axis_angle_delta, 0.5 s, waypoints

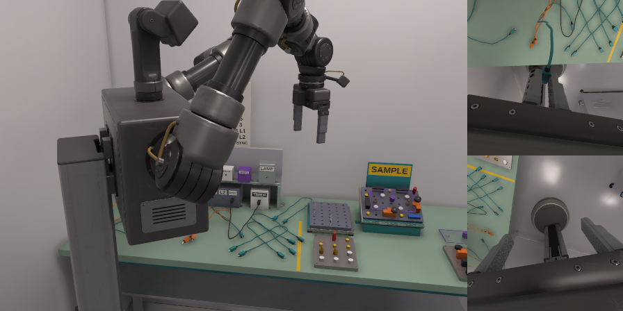R 456 -29 558, 0 0 -100, 0 -100 0, 110. L 356 498 403, -10 -10 -99, 69 -72 0, 12. Base. Camera -119 -993 883, 33 88 -33, 94 -35 0

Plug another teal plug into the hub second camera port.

right position: 0.0 0.0 0.0
left position: -0.9 4.8 18.4; rotation: 0.16 -0.27 -0.95 31.3; gripper: 0.0
base: 0.0 0.0 0.0
